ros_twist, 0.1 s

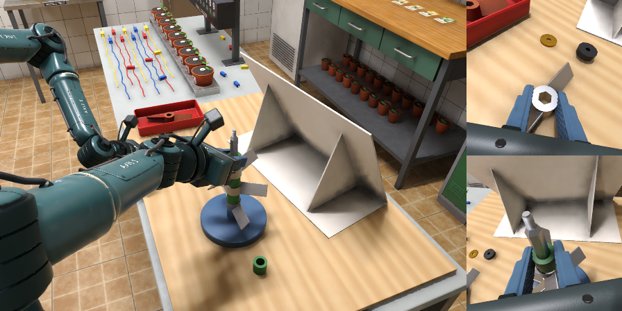R 564 193 201, 59 64 -50, 73 -68 0, 25. L 390 406 29, 60 55 -58, 68 -74 0, 29. Camera 525 -356 656, 5 77 -63, 100 -6 0

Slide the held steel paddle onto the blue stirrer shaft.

right_twist: {linear: {x: 0.000, y: 0.000, z: 0.000}, angular: {x: 0.00, y: 0.00, z: 0.00}}
right_gripper: {position: 0.044}
left_twist: {linear: {x: 0.000, y: 0.000, z: 0.000}, angular: {x: 0.00, y: 0.00, z: 0.00}}
left_gripper: {position: 0.000}
